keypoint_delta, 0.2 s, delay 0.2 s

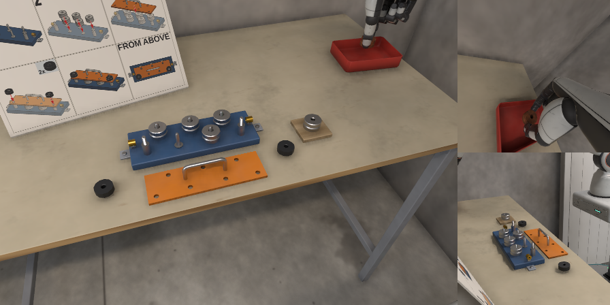R 382 436 860, -1 100 0, 50 1 87, 18, tips 21 40 176, 22 94 178, 9 64 89, -14 61 79, -31 59 72. Camera 507, 0 72 70, 100 0 0

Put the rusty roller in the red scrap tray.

R499503501508501512493501486t501511497i501490497m500499500r500500499l501500500
